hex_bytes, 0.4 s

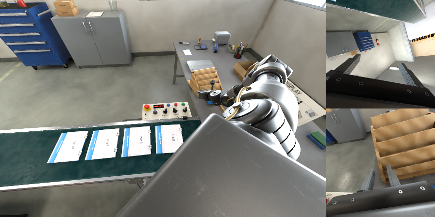R 279 635 726, -22 49 84, 97 -1 25, 34. L -539 304 135, -80 22 56, -58 -52 -62, 110. Base. Head -46 49. Camera 688, 0 75 66, 100 0 0

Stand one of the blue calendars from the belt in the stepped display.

8B47E668F7D67BC86EA39800800800800800800000800800800800800
